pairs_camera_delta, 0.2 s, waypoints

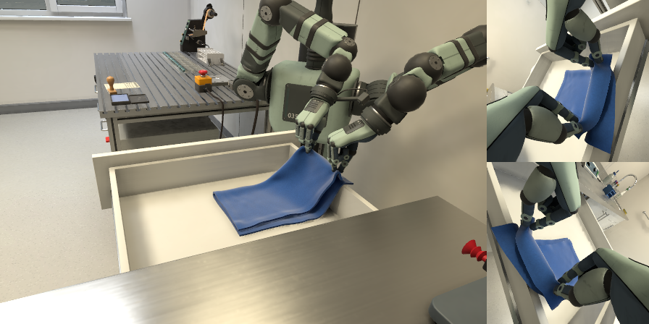R 161 -34 817, -4 89 46, -68 31 -66, 0, tips 12 32 104, 14 45 106, 6 38 53, -9 36 47. L 207 12 737, -5 89 46, 100 7 -3, 0, tips 12 -32 105, 14 -44 106, 6 -38 53, -8 -36 47. Camera 1221, 4 -89 -45

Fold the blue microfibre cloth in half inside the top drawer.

R: position x=-1 y=+1 z=+0 rotation rx=-0.6 ry=-0.2 rz=+0.1 thumb thumb_x=+1 thumb_y=-12 thumb_z=-1 index index_x=-1 index_y=+12 index_z=-1 middle middle_x=+0 middle_y=-1 middle_z=+7 ring ring_x=+0 ring_y=-2 ring_z=+5 | L: position x=+0 y=+2 z=+1 rotation rx=-0.1 ry=+0.0 rz=+0.0 thumb thumb_x=+1 thumb_y=+12 thumb_z=-1 index index_x=+0 index_y=-12 index_z=-1 middle middle_x=+0 middle_y=+1 middle_z=+7 ring ring_x=+0 ring_y=+2 ring_z=+6
